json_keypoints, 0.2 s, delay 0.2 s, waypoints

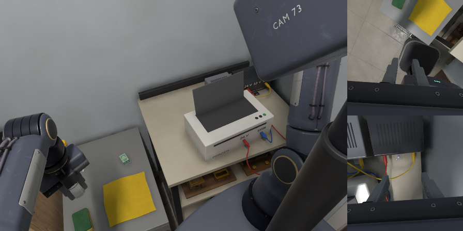R 451 -531 179, 12 -17 -98, -25 -96 13, 63. L 332 298 268, -2 1 -100, 26 -97 -1, 27. Base. Camera -61 205 825, 60 -32 -74, -54 -83 -9
{"right": {"points": [436.2, -510.7, 296.6, 461.1, -491.2, 173.7, 440.5, -570.3, 184.7]}, "left": {"points": [334.5, 297.4, 387.7, 338.6, 275.9, 267.4, 326.3, 321.0, 268.0]}, "base": [0.0, 0.0, 0.000]}

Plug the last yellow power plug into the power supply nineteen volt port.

{"right": {"points": [428.2, -501.8, 364.6, 442.4, -456.0, 244.4, 417.8, -549.4, 244.7]}, "left": {"points": [334.4, 297.7, 387.7, 338.4, 276.1, 267.4, 326.2, 321.2, 268.0]}, "base": [0.1, 0.0, 0.000]}
